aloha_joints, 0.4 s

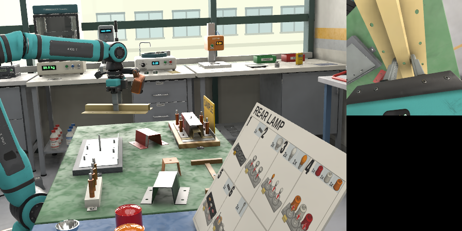R joints -49 -20 118 0 82 50, 320 292 111, 0 0 -100, 3 100 0, 34. Camera 869 -1365 442, -18 96 -21, 98 18 -4
[-0.848, -0.348, 2.055, -0.004, 1.433, 0.877, 0.31]

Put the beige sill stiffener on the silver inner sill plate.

[-0.736, -0.413, 2.093, -0.004, 1.460, 1.030, 0.01]
